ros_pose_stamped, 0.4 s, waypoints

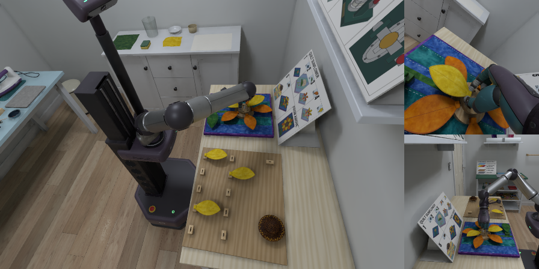R 498 230 73, -7 1 -100, 1 100 1, 4, tips 16 33 124, 16 59 125, 6 45 62, -10 43 56, -22 42 50. Base. Camera 514 -606 883, -18 60 -78, 98 16 -11
pose: {position: {x: 0.4981, y: 0.2304, z: 0.0727}, orientation: {x: -0.005, y: -0.999, z: -0.006, w: 0.037}}
gripper: {position: 0.0038}
thumb: {thumb_x: 0.0158, thumb_y: 0.0334, thumb_z: 0.1241}
index: {index_x: 0.0157, index_y: 0.0590, index_z: 0.1254}
middle: {middle_x: 0.0062, middle_y: 0.0453, middle_z: 0.0624}
ring: {ring_x: -0.0099, ring_y: 0.0433, ring_z: 0.0559}
little: {little_x: -0.0220, little_y: 0.0421, little_z: 0.0505}
base: {forward: 0.0000, left: 0.0000, turn_left: 0.000}

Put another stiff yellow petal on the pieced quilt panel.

pose: {position: {x: 0.4985, y: 0.2310, z: 0.0667}, orientation: {x: -0.005, y: -0.999, z: -0.006, w: 0.036}}
gripper: {position: 0.0000}
thumb: {thumb_x: 0.0174, thumb_y: 0.0477, thumb_z: 0.1196}
index: {index_x: 0.0178, index_y: 0.0464, index_z: 0.1211}
middle: {middle_x: 0.0061, middle_y: 0.0454, middle_z: 0.0623}
ring: {ring_x: -0.0101, ring_y: 0.0431, ring_z: 0.0558}
little: {little_x: -0.0216, little_y: 0.0421, little_z: 0.0504}
base: {forward: -0.0002, left: -0.0002, turn_left: 0.000}
